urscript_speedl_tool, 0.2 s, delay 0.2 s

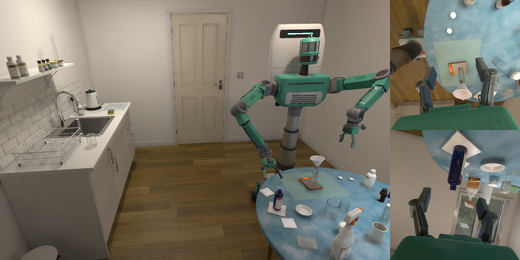R 486 850 1178, 6 43 -90, 100 0 6, 90. L 1008 700 1341, 0 100 0, 25 0 -97, 80. Base. Camera 1010, -1 40 92, 100 1 0

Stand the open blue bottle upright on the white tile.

halt
